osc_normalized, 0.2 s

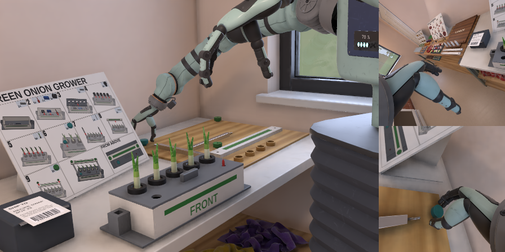R 382 -686 29, 0 0 -100, 96 -28 0, 40, tips 13 13 104, 20 66 105, 5 65 105. L 457 114 335, 0 0 -100, -100 0 0, 81, tips 13 10 103, 18 -89 104, 3 -90 105. Base. Camera 753 667 421, -36 -90 -25, -92 38 -5

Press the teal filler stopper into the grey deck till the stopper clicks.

[0.000, 0.000, 0.000, 0.000, 0.000, 0.000, 0.23, 0.000, 0.027, 0.000, 0.000, -0.030, 0.000, 0.002, -0.032, 0.000, 0.000, 0.000, 0.000, 0.000, 0.000, 0.000, -1.00, 0.000, 0.000, 0.000, 0.000, 0.000, 0.000, 0.000, 0.000, 0.000, 0.000, 0.000, 0.000]
